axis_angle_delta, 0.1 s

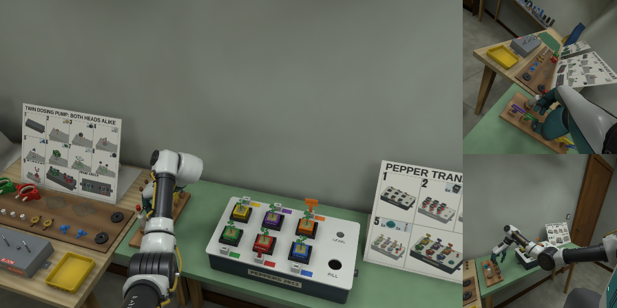R 620 -98 116, 1 5 -100, 29 96 5, 16, tips 15 31 124, 23 62 126, 6 62 125, -10 40 66, -21 39 59. Base. Camera -202 -389 997, 78 6 -63, 3 -100 -6

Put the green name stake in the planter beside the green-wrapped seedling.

position: 0.4 0.5 -2.1; rotation: -0.34 0.10 0.93 0.6; thumb: 0.0 -0.1 0.0; index: 0.0 0.0 0.0; middle: 0.1 0.0 0.0; ring: 0.0 0.0 0.0; little: 0.0 0.0 0.0
base: 0.0 0.0 0.0
